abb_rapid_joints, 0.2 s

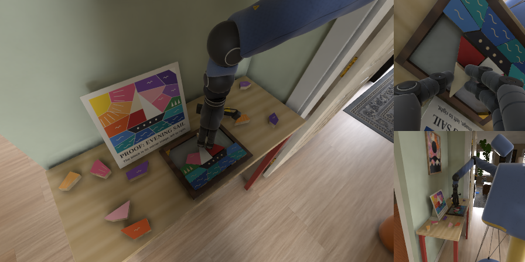R joints 113 27 -124 123 -60 5 29, 618 -95 60, 0 0 -100, -88 48 0, 17, tips 0 -21 176, 15 18 178, -15 20 178. Torso joints 681. Base. Camera 249 84 629, 57 -21 -80, -26 -96 7
MoveAbsJ [113.3,27.0,-124.2,122.7,-59.8,5.5,29.4], vmax, fine, tool0;
g_MoveTo 17.3;
Set_thumb [0.0,-20.8,176.1];
Set_index [15.2,18.4,177.8];
Set_middle [-15.2,19.5,178.2];
Set_torso [680.5];
Set_base [0.0,0.0,0.0];

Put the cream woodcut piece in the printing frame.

MoveAbsJ [113.2,26.4,-124.3,122.6,-60.1,5.2,29.4], vmax, fine, tool0;
g_MoveTo 2.4;
Set_thumb [0.0,-15.9,173.9];
Set_index [15.2,13.9,176.1];
Set_middle [-15.2,14.7,176.0];
